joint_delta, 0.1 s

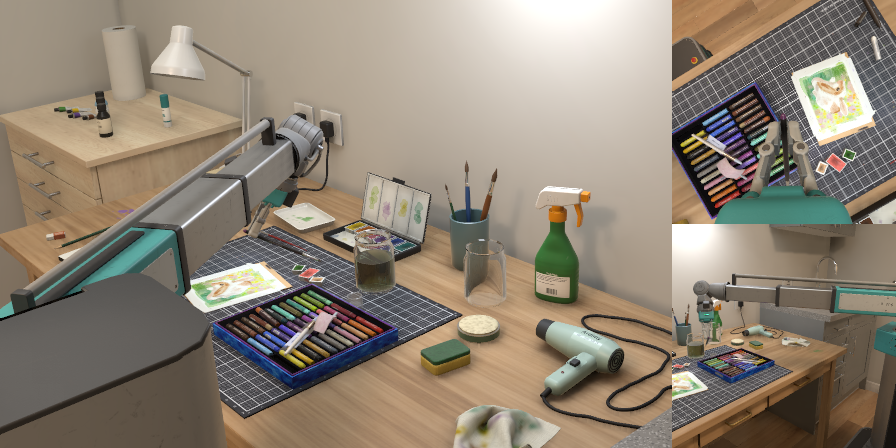R joints 57 194 186 28 -104 65, 567 -632 175, 25 46 -86, 88 -47 0, 6. Torso joints 603. Camera -814 168 826, 75 -54 -38, -61 -79 -7

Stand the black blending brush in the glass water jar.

R525506506575493553494
